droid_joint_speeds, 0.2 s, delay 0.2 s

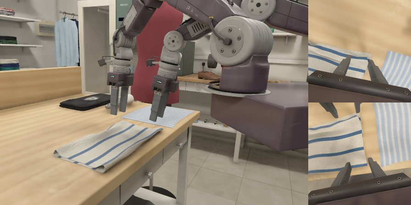R joints -57 61 60 0 48 8, 363 276 924, 11 16 -98, 75 -66 -3, 52. L joints 25 50 83 -6 45 29, 465 396 923, -1 8 -100, 75 -66 -6, 52. Torso joints 708. Camera -385 535 1154, 93 -31 -22, -31 -95 4

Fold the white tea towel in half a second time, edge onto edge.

[0.00, 0.00, -0.01, 0.01, 0.02, 0.01, 0.52, -0.02, 0.02, -0.04, 0.00, 0.04, -0.01, 0.53, 0.000]
